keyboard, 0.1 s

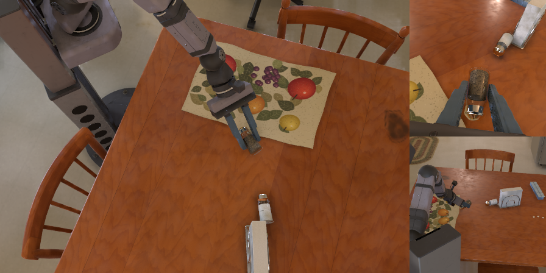R 78 1108 385, 38 67 -64, -86 0 -51, 38. Camera 1166, -5 94 34, 100 5 0

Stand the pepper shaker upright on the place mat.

> r3 x19
